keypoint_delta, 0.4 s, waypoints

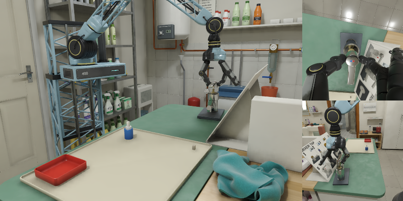R 321 187 1154, 4 100 -1, 91 -4 -41, 31, tips 0 -29 175, 30 109 170, 0 25 177, -30 109 170. Camera 1216, -1 23 97, 100 2 0

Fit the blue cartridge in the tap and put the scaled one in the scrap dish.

R454494462517499504490500516t500526490i500500500m500464483r500500500
